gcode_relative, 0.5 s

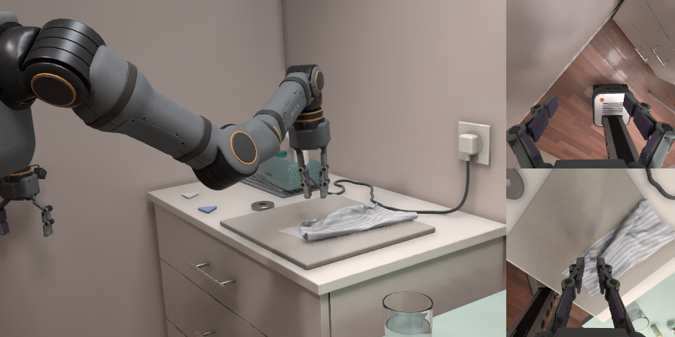R 567 -473 940, 6 -5 -100, -4 -100 4, 22. L 532 216 833, 0 0 -100, 0 -100 0, 106. Camera -759 -712 1312, 94 26 -23, 25 -96 -7

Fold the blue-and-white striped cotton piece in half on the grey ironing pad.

T1 G91 G1 X-13.1 Y10.1 Z-45.7 A2.0 B3.0 C6.8 S21.9
